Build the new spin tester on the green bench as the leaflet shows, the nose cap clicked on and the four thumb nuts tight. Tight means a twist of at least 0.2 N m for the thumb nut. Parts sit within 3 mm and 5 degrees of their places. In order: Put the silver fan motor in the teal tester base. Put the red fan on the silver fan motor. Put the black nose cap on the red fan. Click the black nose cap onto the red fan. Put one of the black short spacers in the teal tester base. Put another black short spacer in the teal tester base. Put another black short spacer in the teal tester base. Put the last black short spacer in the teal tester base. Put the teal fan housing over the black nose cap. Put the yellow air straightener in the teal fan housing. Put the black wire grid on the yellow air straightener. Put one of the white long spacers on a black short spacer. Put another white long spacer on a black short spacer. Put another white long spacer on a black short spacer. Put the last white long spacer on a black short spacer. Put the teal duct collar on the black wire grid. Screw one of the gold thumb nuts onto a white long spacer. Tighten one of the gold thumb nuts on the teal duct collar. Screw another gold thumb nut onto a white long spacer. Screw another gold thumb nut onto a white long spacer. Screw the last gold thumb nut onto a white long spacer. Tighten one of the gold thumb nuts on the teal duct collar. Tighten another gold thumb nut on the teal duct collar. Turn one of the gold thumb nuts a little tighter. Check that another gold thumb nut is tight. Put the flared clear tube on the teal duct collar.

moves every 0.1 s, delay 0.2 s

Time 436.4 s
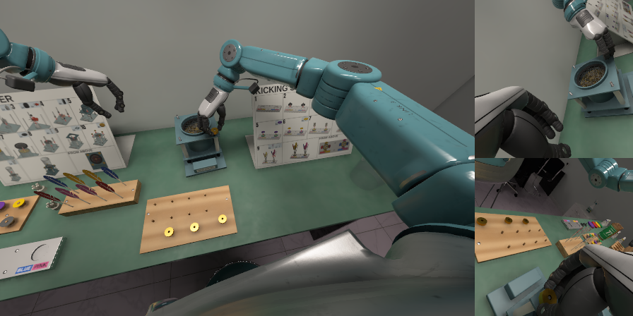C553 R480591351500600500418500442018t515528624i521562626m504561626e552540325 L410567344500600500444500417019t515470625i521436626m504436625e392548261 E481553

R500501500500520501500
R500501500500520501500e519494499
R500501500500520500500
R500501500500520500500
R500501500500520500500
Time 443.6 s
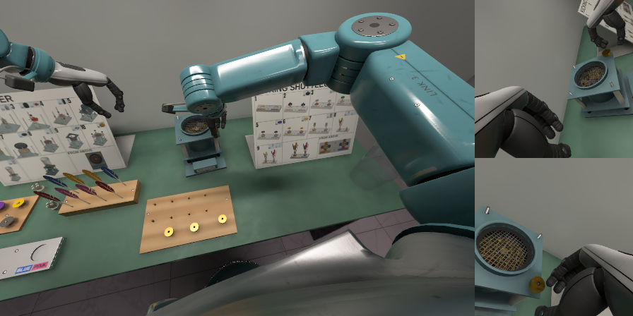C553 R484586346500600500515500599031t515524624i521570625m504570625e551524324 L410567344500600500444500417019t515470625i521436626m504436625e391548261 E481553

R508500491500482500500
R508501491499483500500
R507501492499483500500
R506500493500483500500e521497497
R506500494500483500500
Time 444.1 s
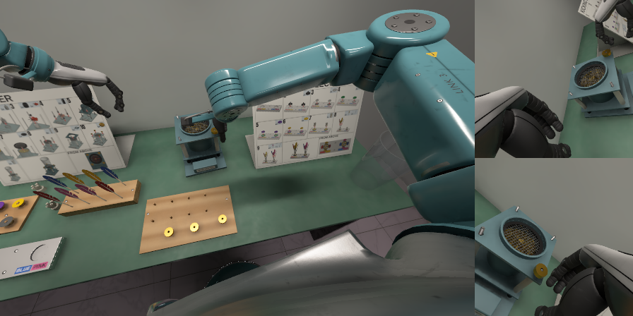C553 R488586341500600500483500598031t515524624i521570625m504570625e563524324 L410567344500600500444500417019t515470625i521436626m504436625e391548261 E481553

R506500494500482500500
R505500494499483500500
R504500495500486500500
R503499497500490500500
R502500498
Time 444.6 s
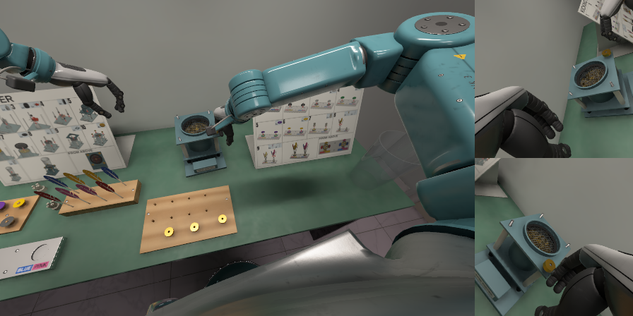C553 R491587338500600500453500588031t515524624i521570625m504570625e573524323 L410567344500600500444500417019t515470625i521436626m504436625e391548261 E481553

hold
R500500500500500500500
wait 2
Rt504502501i500505501
Rt528515498i502524500m500512503
Rt547535485i503548491m500535504
Rt545552468i504556479m500563490
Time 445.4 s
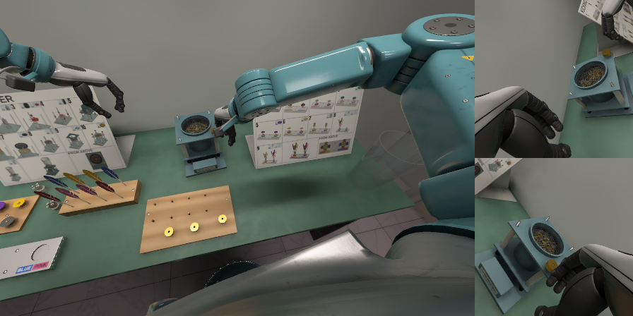C553 R491587337500600501447500585031t516524624i521571625m504570625e576524322 L410567344500600500444500417019t515470625i521436626m504436625e392548261 E481553

Rt519559457i504543477m500561480
Rt493548463i503526481m500538480
Rt487526480i501512489m500515489
Rt492508495i501503496m500503497
Rt497497506i501494506m500480511
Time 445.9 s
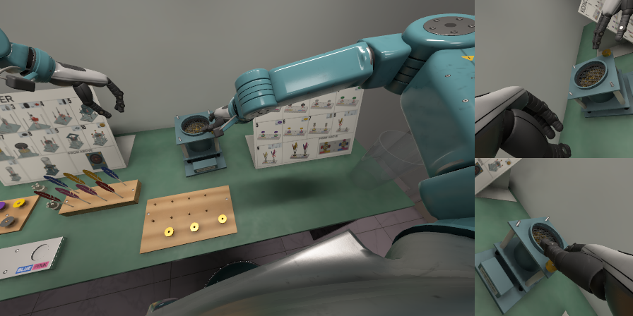C553 R491587337500600501447500585033t568593582i526638603m504643612e576524322 L410567344500600500444500417019t515470625i521436626m504436625e392548261 E481553

Rt493489514i502484514m501424513
Rt484483516i502478517m501399475
Rt478482512i501477515m501425442
Rt482489505m501471446
Rt491492504i500491504
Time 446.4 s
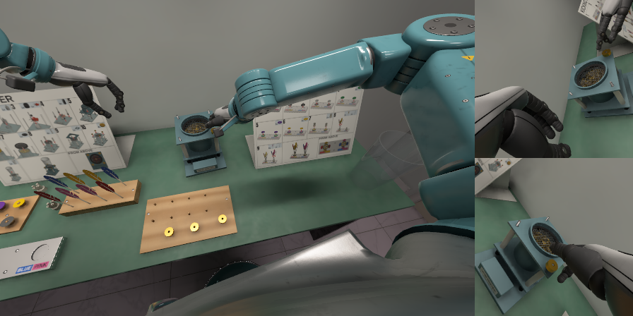C553 R491587337500600501447500585000t551591590i529627612m505569619e576524322 L410567344500600500444500417019t515470625i521436626m504436625e392548261 E481553

Rt497497500m500501493
Rt499498499i500498501
R501503500502500502500m500500499
R501509499506500504500
R501512498509500506500
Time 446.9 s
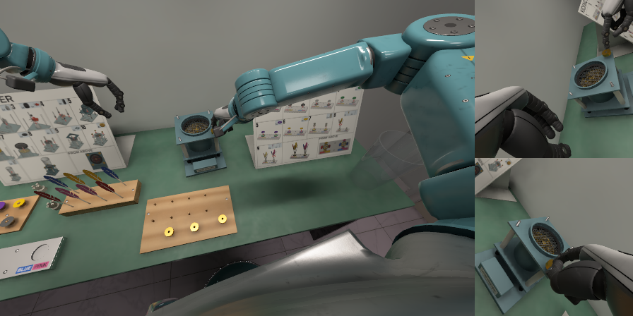C553 R491587337500600501447500585000t533579595i529610621m505541565e576524322 L410567344500600500444500417019t515470625i521436626m504436625e392548261 E481553

R501512497510500506500
R501510498508500504500
R500506499
R500503500501500501500
R501503499e500498500
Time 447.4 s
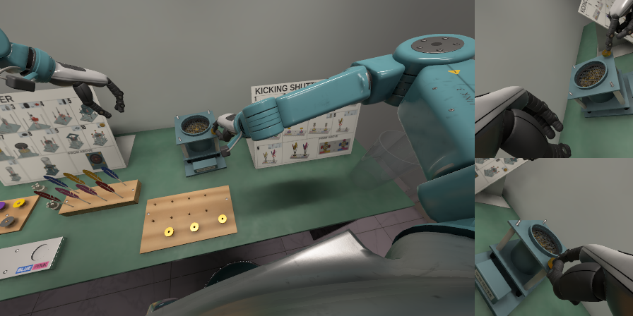C553 R492592337492599514448484584000t533578594i529610622m506540564e579531322 L410567344500600500444500417019t515470625i521436626m504436625e391548261 E481553

R500502499
R497501500
R495501501i500499500
R495501502
R495501502i501499500
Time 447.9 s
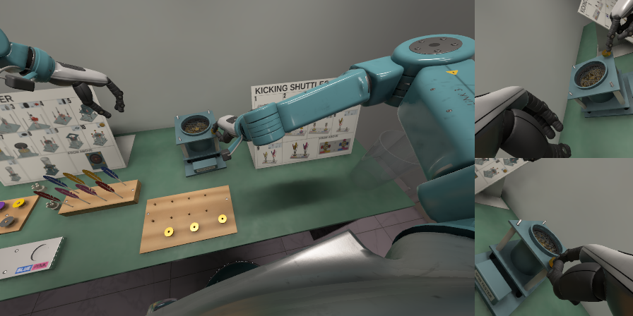C553 R491592337491598515448482584000t533578594i528611621m506540564e579530322 L410567344500600500444500417019t515470625i521436626m504436625e391548261 E481553

R495501503
R496501504i501499500
R498501505
R499501506
R501502506i500499500
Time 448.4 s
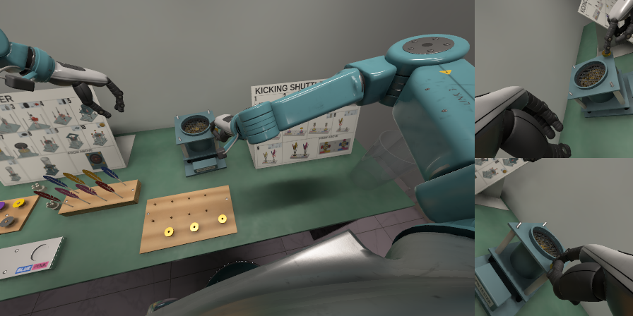C553 R489592338491598515448482584000t533578594i529610621m506540564e576531323 L410567344500600500444500417019t515470625i521436626m504436625e391548261 E481553

R502502506i500499501
R503501505i499500501
R504501504
R505502504
R506502503
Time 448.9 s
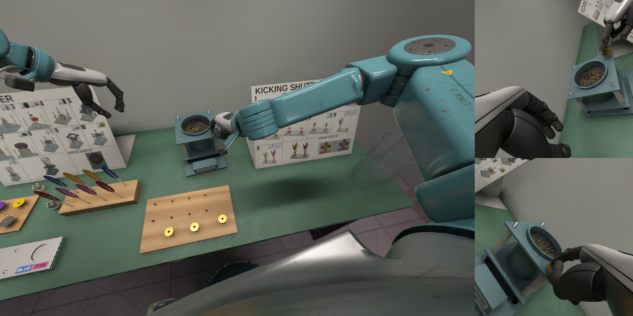C553 R489592340490598515448482583000t533578594i530610621m506540564e577531323 L410567344500600500444500417019t515470625i521436626m504436625e391548261 E481553

R506501502i498499500
R506501500
R505501499i498498501
R505501498i498497501
R504501497
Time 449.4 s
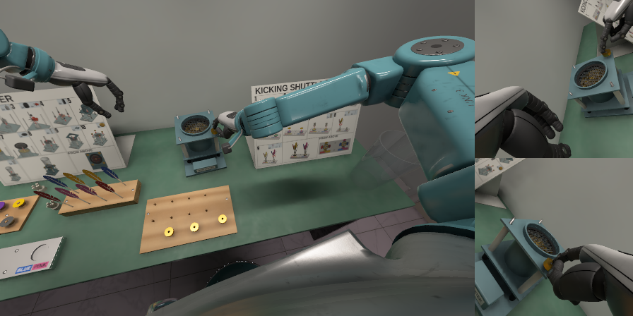C553 R492592341490598515448482583000t533578594i529611621m506540564e580531322 L410567344500600500444500417019t515470625i521436626m504436625e392548261 E481553

R503501496i499496501
R502501495
R501501494i500496502
R500501495
R498501495
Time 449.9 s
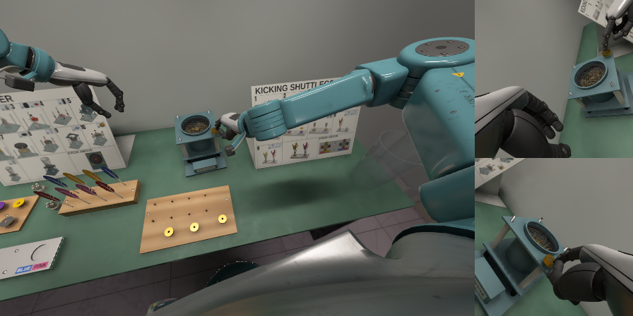C553 R494592340491598515448482584000t533578594i528611621m506540564e582531321 L410567344500600500444500417019t515470625i521436626m504436625e392548261 E481553

R497501495i501495502
R496501495
R496502496
R496502497
Ri502496501
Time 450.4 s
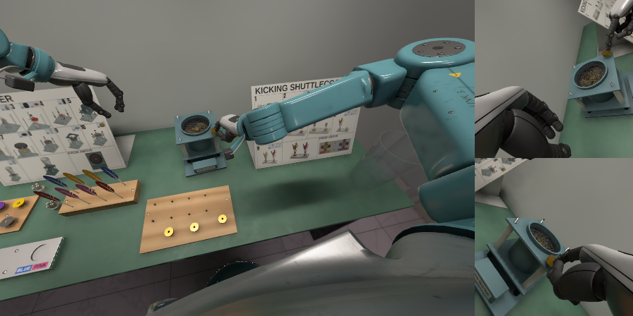C553 R493592337490598516448482584000t533578594i528610622m506540564e580531322 L410567344500600500444500417019t515470625i521436626m504436625e391548261 E481553

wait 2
R499502500
R499503500
R498504500i502497501
R498504500
R497504500499499499500
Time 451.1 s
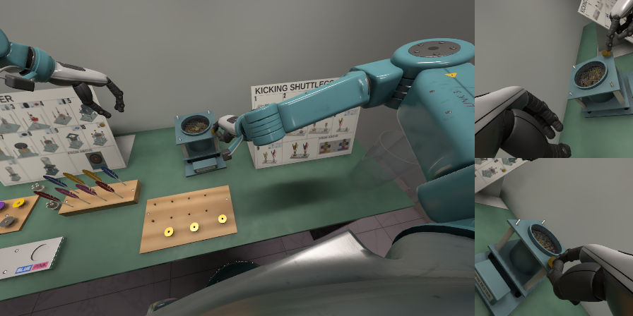C553 R492592337490598516449481584000t533578594i528609622m506540564e579532322 L410567344500600500444500417019t515470625i521436626m504436625e391548261 E481553

R496504500e494497501
R495504500
R495504501i502498500
R495504502
R495504503
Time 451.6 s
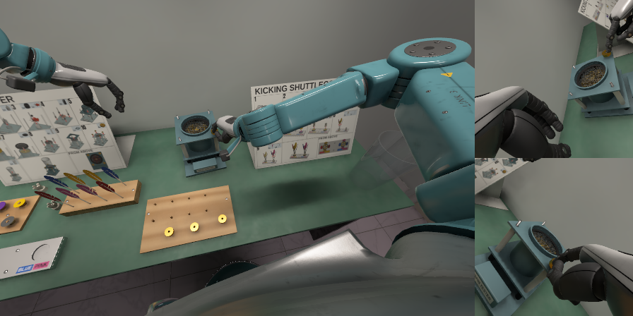C553 R490593338490598516448481583000t533578594i529609622m506540564e578532323 L410567344500600500444500417019t515470625i521436626m504436625e391548262 E481553

R496504503i501497501
R497504504
R498504504
R499504505
R500504505
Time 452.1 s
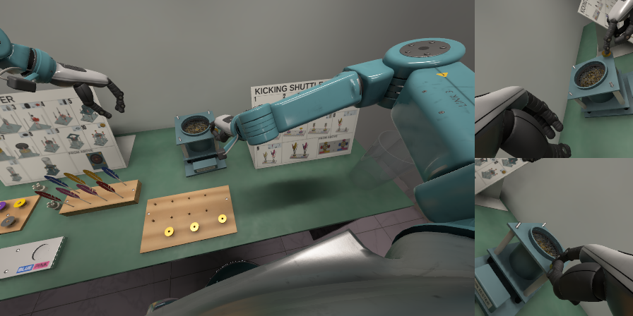C553 R489593339490598516448481583000t533578594i529608621m506540564e577532323 L410567344500600500444500417019t515470625i521436626m504436625e391548262 E481553

R501505505i500499501
R502505505
R503505505i499500501
R504505505i498501501
R505505505i498502500
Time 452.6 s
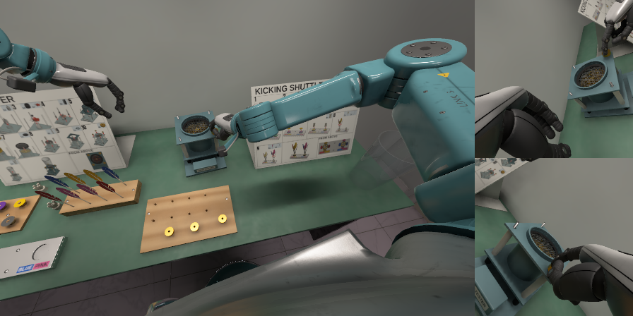C553 R489593341489598516448480583000t533578594i530607622m506540564e577532323 L410567344500600500444500417019t515470625i521436626m504436625e391548262 E481553

Ri497501500
Ri497501500
Ri496500500
Ri497500500
R501503502i497499500
